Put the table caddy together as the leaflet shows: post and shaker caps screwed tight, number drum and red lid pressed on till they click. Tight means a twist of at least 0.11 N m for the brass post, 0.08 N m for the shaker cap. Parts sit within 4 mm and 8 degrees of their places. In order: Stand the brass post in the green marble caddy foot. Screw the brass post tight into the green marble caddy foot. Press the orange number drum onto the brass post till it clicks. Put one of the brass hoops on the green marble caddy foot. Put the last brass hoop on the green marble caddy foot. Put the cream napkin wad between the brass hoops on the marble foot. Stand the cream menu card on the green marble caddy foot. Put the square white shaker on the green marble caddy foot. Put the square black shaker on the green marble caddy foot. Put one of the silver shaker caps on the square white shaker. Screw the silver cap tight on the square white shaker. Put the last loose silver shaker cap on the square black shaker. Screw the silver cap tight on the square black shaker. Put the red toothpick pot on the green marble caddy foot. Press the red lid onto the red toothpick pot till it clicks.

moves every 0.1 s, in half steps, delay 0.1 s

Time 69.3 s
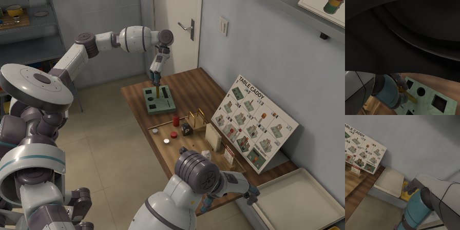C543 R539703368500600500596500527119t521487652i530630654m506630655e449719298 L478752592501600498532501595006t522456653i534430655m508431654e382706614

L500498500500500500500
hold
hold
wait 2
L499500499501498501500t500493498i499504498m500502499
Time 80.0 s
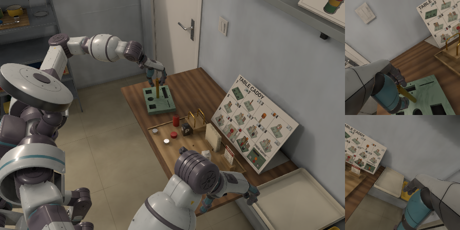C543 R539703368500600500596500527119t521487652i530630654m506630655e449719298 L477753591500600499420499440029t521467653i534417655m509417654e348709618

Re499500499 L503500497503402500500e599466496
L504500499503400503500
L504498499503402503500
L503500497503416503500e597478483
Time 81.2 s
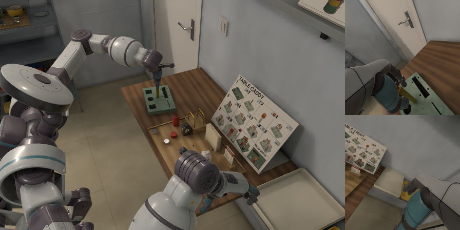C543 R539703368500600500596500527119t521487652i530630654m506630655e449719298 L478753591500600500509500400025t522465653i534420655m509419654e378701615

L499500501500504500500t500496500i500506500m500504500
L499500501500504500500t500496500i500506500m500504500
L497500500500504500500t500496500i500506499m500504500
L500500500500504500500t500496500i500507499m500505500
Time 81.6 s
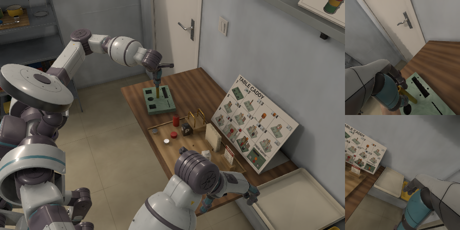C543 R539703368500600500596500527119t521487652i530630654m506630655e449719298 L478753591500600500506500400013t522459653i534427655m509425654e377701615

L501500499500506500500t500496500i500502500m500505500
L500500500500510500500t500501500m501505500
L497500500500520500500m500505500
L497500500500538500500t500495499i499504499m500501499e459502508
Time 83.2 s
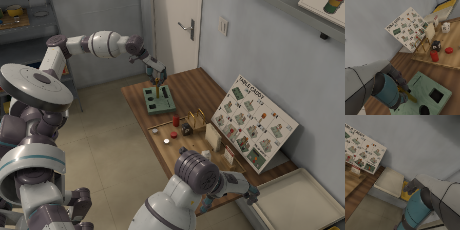C543 R539703368500600500596500527119t521487652i530630654m506630655e449719298 L477753591499600501403499526005t521455653i535430655m508430654e342711618

L500500500497578500500
L500500500497582500500
Re499500499 L500500500499586501500e566486501
L500500500499590501500
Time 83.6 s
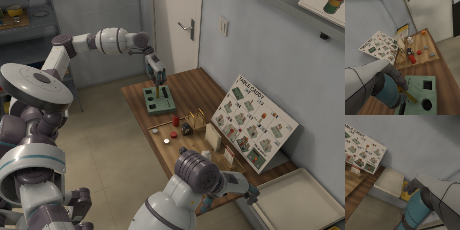C543 R539703368500600500596500527119t521487652i530630654m506630655e449719298 L478753592500600500435500576005t521455653i535431655m508430654e353709618

L500500500500596503500
L501500499501600501500e605486490
L500502497501596501500
L500502497501582504500e589486483
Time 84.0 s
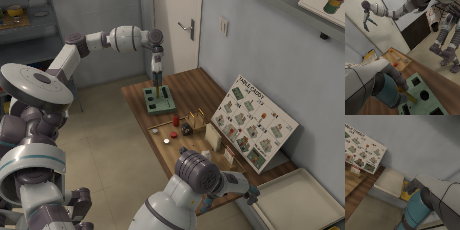C543 R539704368500600500596500527119t521487652i530630654m506630655e449719298 L478753592502600499501501600005t521456653i535431655m508430654e372707617

L500502497501566504500
L499502499503538503500t503483494i497510496m500506497
hold
hold
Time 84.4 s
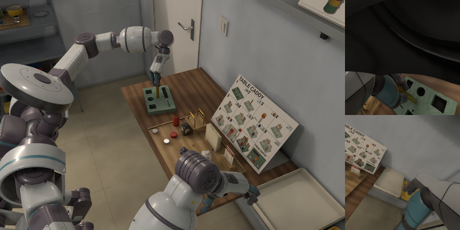C543 R539704368500600500596500527119t521487652i530630654m506630655e449719298 L478753592500600499532501595005t521456653i535431655m508431654e381706615

L500500500500500500500
hold
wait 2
L500500500500500500500
hold
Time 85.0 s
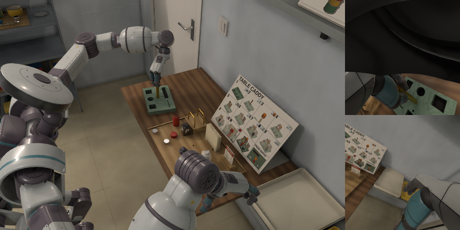C543 R539703368500600500596500527119t521487652i530630654m506630655e449719298 L478753592500600499533501594005t521456653i535431655m508431653e382706614

hold
hold
Lm500505498
L499500499501498501500t501492498i498505498m500502499
L499502499501496501500t500501500i500499500m500500499
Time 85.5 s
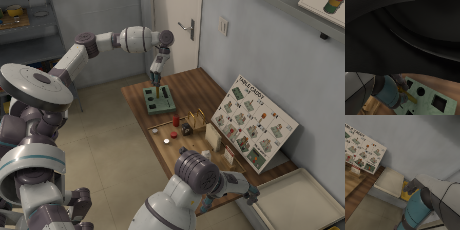C543 R539703368500600500596500527119t521487652i530630654m506630655e449719298 L478753592500600499532501595005t521456653i535431655m508431654e382706614

L497502500503494500500m500499500
L499502501503494500500i500499500
L499500501500492500500t501500500i500499500m500499501
L499502501499488501500t500501500i500498500m500498500
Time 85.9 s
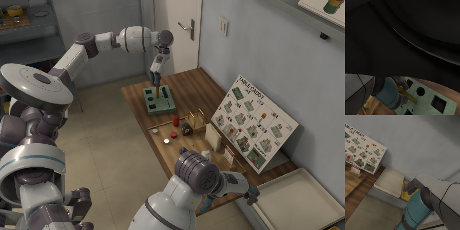C543 R539703368500600500596500527119t521487652i530630654m506630655e449719298 L478753592500600500528500596009t521458653i535429655m508430654e381706615

L499502501500474500500t500505500i500494500m500493500
L499502501500452500500t500509500i500487500m501488501
L499500501500430500500i499488499m501488501e427502515
L496498501501412499500t500504500i499494500m501494501
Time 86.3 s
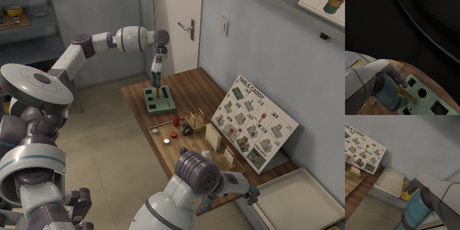C543 R539703368500600500596500527119t521487652i530630654m506630655e449719298 L478754592499600500495500600028t521466653i535418655m509418654e372707617

L497498500500402497500i499500500m500499500
L497498500499398496500
L497498500499402496500e404512504
L499498499499412496500
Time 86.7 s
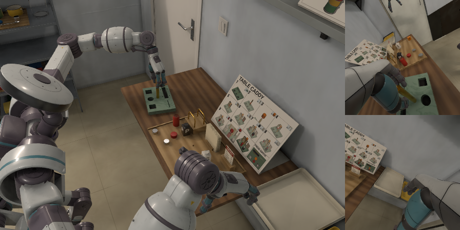C543 R539703368500600500596500527119t521487652i530630654m506630655e449719298 L478753592498600501430498571030t521467653i534417655m509417654e352710618

L499498496500418497500
L500500497500422497500
L500498497501424496500
L499498499501424496500
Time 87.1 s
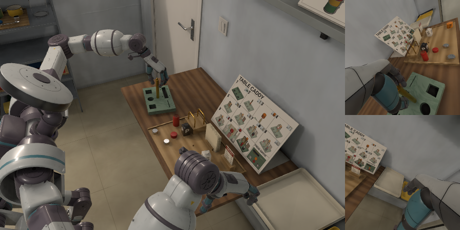C543 R539703368500600500596500527119t521487652i530630654m506630655e449719298 L477753591499600500402499520029t521467653i534418655m509417654e342711618

L499498499500424497500
Re499500499 L501498499501422499500e508490500
L503500497503420500500
L503498497503416500500
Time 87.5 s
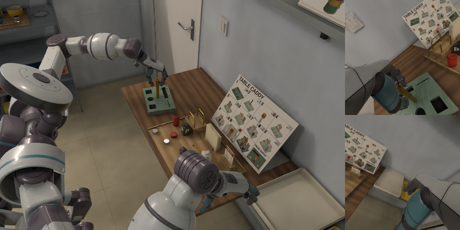C543 R539703368500600500596500527119t521487652i530630654m506630655e449718298 L477753591499600499407499463029t521467653i534418655m509417654e344710618

L503500497503410500500e565476499
L503500497503404500500
L501498499503400500500
L503500500503398503500e612468489
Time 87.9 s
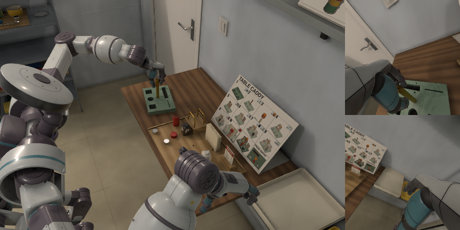C543 R539703368500600500596500527119t521487652i530630654m506630655e449719298 L477753591501600498444499417029t521467653i534418655m509417654e354707618

L504500499503406503500
L504498499504422504500
L501500499504448504500e563486487
L501498499503476503500
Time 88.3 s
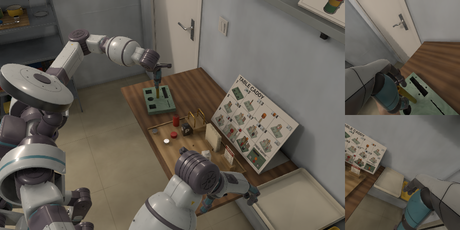C543 R539704368500600500596500527119t521487652i530630654m506630655e449719298 L478753591501600500507500400029t521467653i534418655m509417654e377701615

L500498500
hold
hold
L501500499500502500500t500496500i500504500m500504500
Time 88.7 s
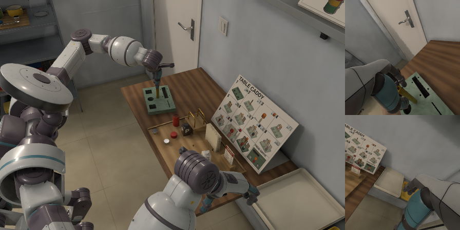C543 R539703368500600500596500527119t521487652i530630654m506630655e449719298 L478753591500600500510500400029t521467653i534418655m509417654e378701615

Lt500494500i500505500m500505500
L500500500500502500500i500506500m500505500
L501500501500504500500t500495500i500506500m500505500
L500500503500504500500t500495500i500506500m500505500
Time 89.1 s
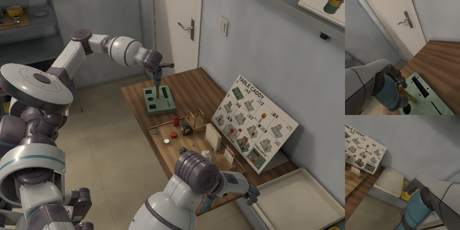C543 R539703368500600500596500527119t521487652i530630654m506630655e449719298 L478753591500600500507500400017t521461653i534424655m509423655e378701615

L499500501500504500500t500495500i500506500m500505500
L497498500500504500500t500500499i500506500m500505500
L497500500500506500500m500505500
L500500500500512500500i499501500m500506500
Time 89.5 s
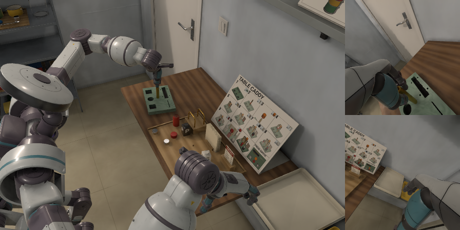C543 R539703368500600500596500527119t521487652i530630654m506630655e449719298 L478753591500600500505500400011t521459653i534429656m509428655e377701615

L499500499500520500500t500494499i499504498m500501499
L497500500500536500500t501487497i499507497m500503497
L497502500500556500500t502481495i498510496m499505496e439510511
L497502500500578500500i498510497m499507497
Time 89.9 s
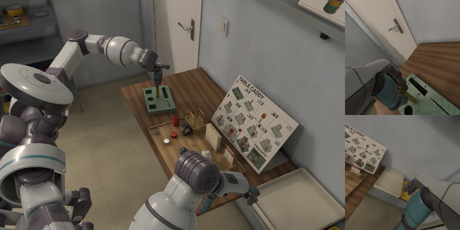C543 R539704368500600500596500527119t521487652i530630654m506630655e449719298 L478753591499600500477500403007t522457653i534430655m509430654e369703617

L497502500499594499500
L496502501499598499500i498511496m500507497
L497500503499596499500i497511496
L497502503497590497500
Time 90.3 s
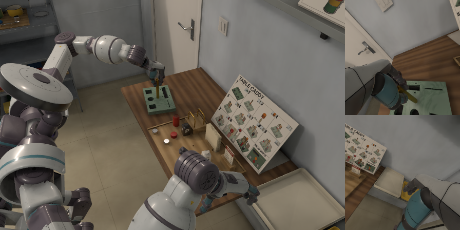C543 R539703368500600500596500527119t521487652i530630654m506630655e449719298 L478753591499600501420500440006t522456653i535430655m509430654e350709618

L497500503496586499500
Re499500499 L497500503496582499500e458508498
L499502501497580497500
L499502501499578499500
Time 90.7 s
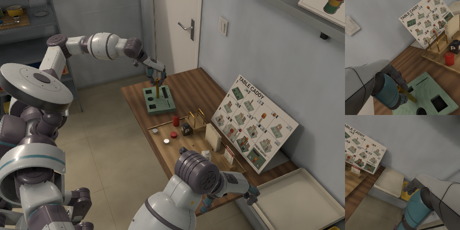C543 R539703368500600500596500527119t521487652i530630654m506630655e449719298 L477753591499600501401499490006t522456653i534429655m509430654e342711618

L499500501497576500500
L499500501497576500500
Re499500499 L499500501497578500500e537490502
L499500501499582501500
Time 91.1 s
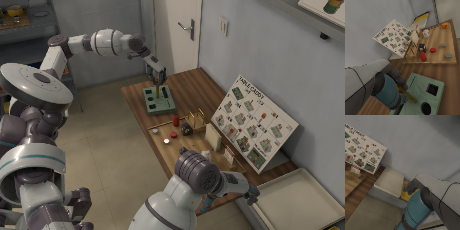C543 R539703368500600500596500527119t521487652i530630654m506630655e449719298 L477753591500600500415500552006t521456653i534429655m509429654e345710618

L500500500499586501500
Re499500499 L500502500500592503500e586486498
L500502500500596503500
L500500500500598503500
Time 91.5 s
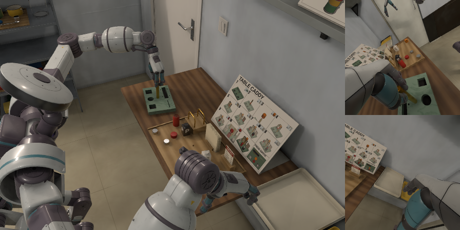C543 R539703368500600500596500527119t521487652i530630654m506630655e449718298 L478753592501600500466500594006t521456653i534430655m509429654e362708618

L501500499500596503500e603484486
L501500499503584503500
L500500500503566503500
L500500500503536503500
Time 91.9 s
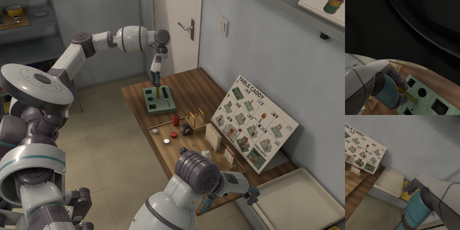C543 R539704368500600500596500527119t521487652i530630654m506630655e449719298 L478753592501600499527501596006t521456653i534430655m509430654e380706615

L499500499503512503500
L497500500t501486496i498510496m500506497
Lt501488496m500505497
L500500500500500500500t502486495m499506497
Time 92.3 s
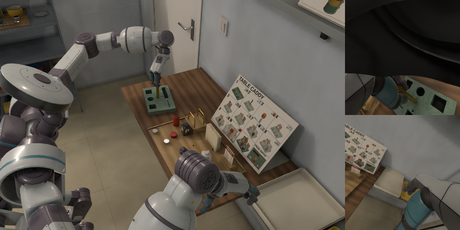C543 R539703368500600500596500527119t521487652i530630654m506630655e449719298 L478753591500600500532500595007t521457653i534430655m509430654e382706614

hold
hold
hold
Lt502488497i498508497m500505498
L500500500500498500500t501495499i499503499m500502499
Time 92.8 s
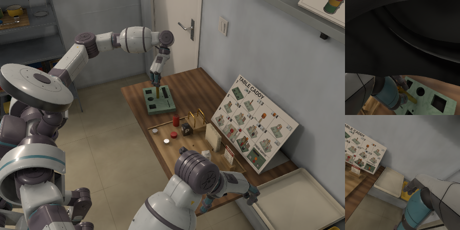C543 R539703368500600500596500527119t521487652i530630654m506630655e449719298 L478753592500600500532500595007t521457653i534430655m508430654e382706614

L499500501501496501500t500501500i500499500m500499500
L499500501501494501500
L500500500500494500500t500501500m500499500
L500500500500492500500i500499500m500499500
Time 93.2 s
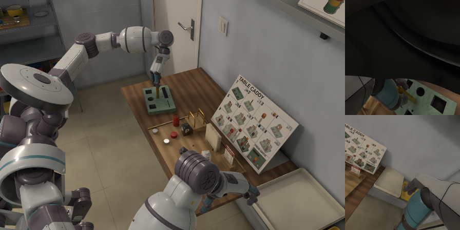C543 R539703368500600500596500527119t521487652i530630654m506630655e449719298 L478753592500600500529500596010t521459653i534429655m508428654e381706615

L499500501500488500500t500502500i500498500m500498500
L499500501500470500500t500506500i500492500m500493500
L499502501500448500500t501509500i499487499m500488500
L497502500500426500500t501506500i499491499m501491500e424504515
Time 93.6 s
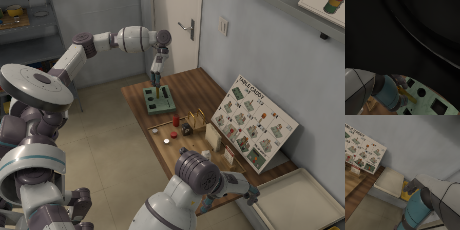C543 R539704368500600500596500527119t521487652i530630654m506630655e449719298 L478753592499600501507500600023t521464653i534421655m508421654e376707616

L497500500500408497500m501496500
L497498500500400497500
L497498500499400496500i500501500
L499496499499406496500
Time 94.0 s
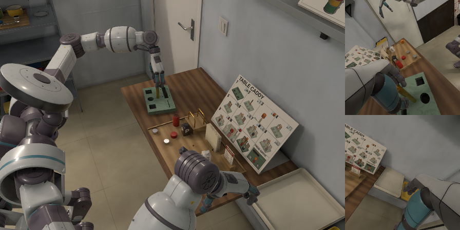C543 R539703368500600500596500527119t521487652i530630654m506630655e449719298 L478754592498600501440498580030t521467653i533417654m509417654e356709618

Re499500499 L499498499499414496500e422506499
L500500497500418497500
L500498497500420497500
L500498497501422496500
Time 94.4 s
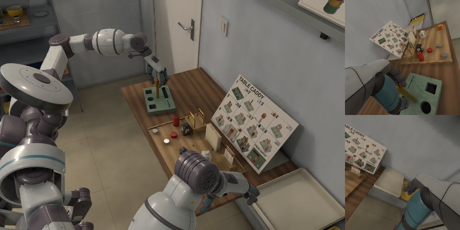C543 R539703368500600500596500527119t521487652i530630654m506630655e449719298 L478753591498600500405498530030t521467653i533418654m509417654e343711618

L499498499501424496500
L500500497501424499500
L500500497501422499500
Re499500499 L503500497501418499500e533484501
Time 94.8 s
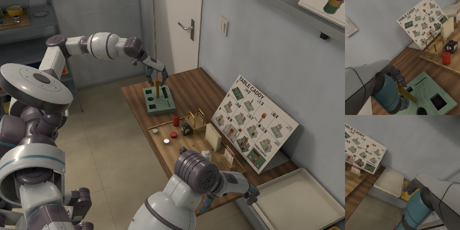C543 R539703368500600500596500527119t521487652i530630654m506630655e449719298 L477753591499600499403499474030t521467653i533418654m509417654e342711618

L501500499503414500500
L501498499503408500500
L503500497503402500500e593468496
L503500497503398503500
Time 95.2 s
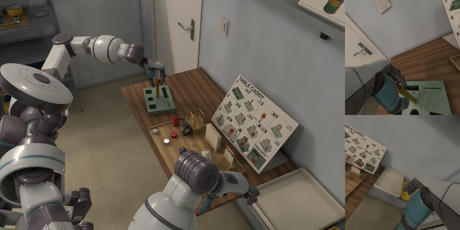C543 R539703368500600500596500527119t521487652i530630654m506630655e449719298 L477754591501600498441499419030t521467653i533418654m509417654e355706618

L503498500503400503500
L503500497504412504500e602472485
L503500500504430504500
L503498500503456503500
